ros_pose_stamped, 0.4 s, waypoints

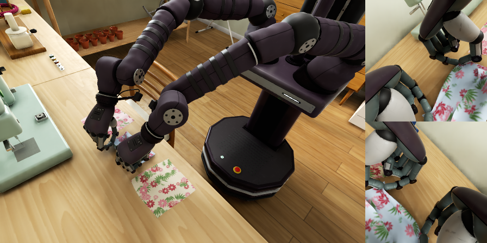R 833 -172 769, 0 5 -100, 87 48 2, 0, tips 16 30 122, 18 43 123, 7 36 69, -9 34 60, -22 34 54. L 811 -63 768, 1 -4 -100, -95 30 -2, 0, tips 16 -29 121, 18 -43 123, 7 -36 69, -9 -34 60, -22 -34 55. Camera 960 271 1335, -50 -48 -72, -75 66 7
right_pose: {position: {x: 0.8328, y: -0.1724, z: 0.7687}, orientation: {x: -0.508, y: -0.861, z: -0.020, w: 0.010}}
right_gripper: {position: 0.0000}
right_thumb: {thumb_x: 0.0162, thumb_y: 0.0296, thumb_z: 0.1218}
right_index: {index_x: 0.0179, index_y: 0.0432, index_z: 0.1231}
right_middle: {middle_x: 0.0071, middle_y: 0.0359, middle_z: 0.0689}
right_ring: {ring_x: -0.0089, ring_y: 0.0342, ring_z: 0.0604}
right_little: {little_x: -0.0223, little_y: 0.0339, little_z: 0.0545}
left_pose: {position: {x: 0.8115, y: -0.0631, z: 0.7683}, orientation: {x: 0.592, y: -0.806, z: 0.018, w: 0.009}}
left_gripper: {position: 0.0000}
left_thumb: {thumb_x: 0.0160, thumb_y: -0.0294, thumb_z: 0.1214}
left_index: {index_x: 0.0180, index_y: -0.0431, index_z: 0.1226}
left_middle: {middle_x: 0.0070, middle_y: -0.0358, middle_z: 0.0691}
left_ring: {ring_x: -0.0088, ring_y: -0.0339, ring_z: 0.0605}
left_little: {little_x: -0.0224, little_y: -0.0336, little_z: 0.0545}

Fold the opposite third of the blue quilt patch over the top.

right_pose: {position: {x: 0.8222, y: -0.1754, z: 0.7847}, orientation: {x: -0.505, y: -0.860, z: -0.058, w: -0.033}}
right_thumb: {thumb_x: 0.0173, thumb_y: 0.0333, thumb_z: 0.1205}
right_index: {index_x: 0.0189, index_y: 0.0385, index_z: 0.1206}
right_middle: {middle_x: 0.0071, middle_y: 0.0366, middle_z: 0.0672}
right_ring: {ring_x: -0.0089, ring_y: 0.0344, ring_z: 0.0599}
right_little: {little_x: -0.0223, little_y: 0.0340, little_z: 0.0543}
left_pose: {position: {x: 0.8007, y: -0.0634, z: 0.7844}, orientation: {x: 0.589, y: -0.806, z: 0.044, w: -0.041}}
left_thumb: {thumb_x: 0.0170, thumb_y: -0.0327, thumb_z: 0.1204}
left_index: {index_x: 0.0191, index_y: -0.0386, index_z: 0.1205}
left_middle: {middle_x: 0.0069, middle_y: -0.0368, middle_z: 0.0680}
left_ring: {ring_x: -0.0088, ring_y: -0.0343, ring_z: 0.0600}
left_little: {little_x: -0.0224, little_y: -0.0340, little_z: 0.0539}
